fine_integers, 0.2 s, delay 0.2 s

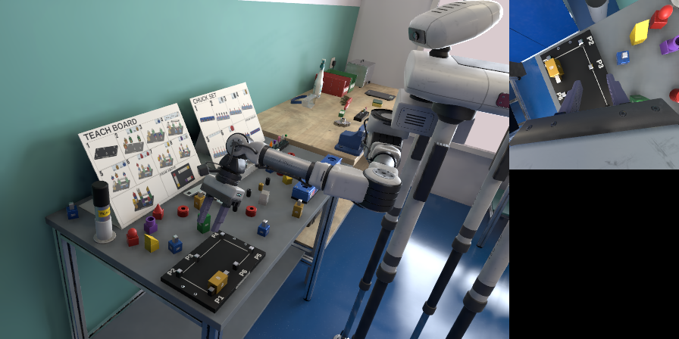R 631 457 994, 13 46 -88, 94 -35 -4, 46. Base. Camera 304 1162 1579, 26 -85 -47, -93 -35 12
63077,45735,99370,-22841,-15703,-5459,4558,0,0,0

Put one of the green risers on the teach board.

68987,37304,100428,-26428,-15736,-1163,4558,8,22,1
